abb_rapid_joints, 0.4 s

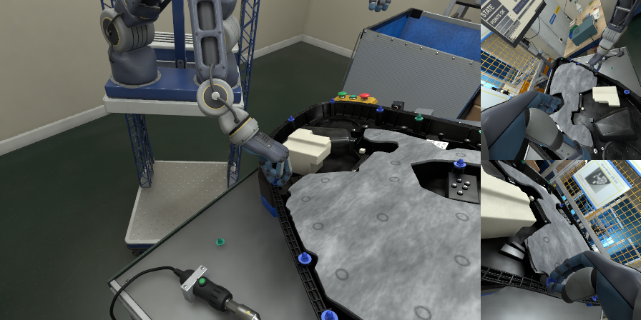R joints -48 43 -21 104 -57 -37 41, 680 263 1028, 22 23 -95, 41 86 30, 5, tips 13 30 104, 20 46 105, 6 48 106, -8 35 49. L joints 73 0 -6 99 37 76 -86, 379 475 1330, 0 0 -100, -100 0 0, 81, tips 13 10 103, 18 -89 104, 3 -89 105, -11 -90 102. Torso joints 630. Camera 1108 116 1463, -74 11 -66, 7 99 9
T_ROB_R: MoveAbsJ [-48.2,43.2,-21.4,103.6,-56.6,-36.6,40.7], vmax, fine, tool0;
T_ROB_R: g_MoveTo 4.7;
T_ROB_R: Set_thumb [12.5,29.7,104.1];
T_ROB_R: Set_index [20.1,46.0,105.1];
T_ROB_R: Set_middle [5.9,48.1,106.0];
T_ROB_R: Set_ring [-8.3,35.1,49.2];
T_ROB_L: MoveAbsJ [72.6,0.1,-5.8,98.6,37.4,76.1,-86.0], vmax, fine, tool0;
T_ROB_L: g_MoveTo 80.6;
T_ROB_L: Set_thumb [12.6,10.3,103.3];
T_ROB_L: Set_index [17.8,-89.0,104.3];
T_ROB_L: Set_middle [3.4,-89.5,105.3];
T_ROB_L: Set_ring [-10.6,-90.1,102.1];
Set_torso [630.1];

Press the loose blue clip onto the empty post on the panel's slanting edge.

T_ROB_R: MoveAbsJ [-48.8,45.6,-21.0,101.2,-54.0,-35.8,39.9], vmax, fine, tool0;
T_ROB_R: g_MoveTo 0.0;
T_ROB_R: Set_thumb [12.7,35.0,102.6];
T_ROB_R: Set_index [19.0,44.0,104.3];
T_ROB_R: Set_middle [5.4,43.5,103.7];
T_ROB_R: Set_ring [-8.3,35.0,49.2];
T_ROB_L: MoveAbsJ [72.6,0.1,-5.9,98.6,37.4,76.1,-86.1], vmax, fine, tool0;
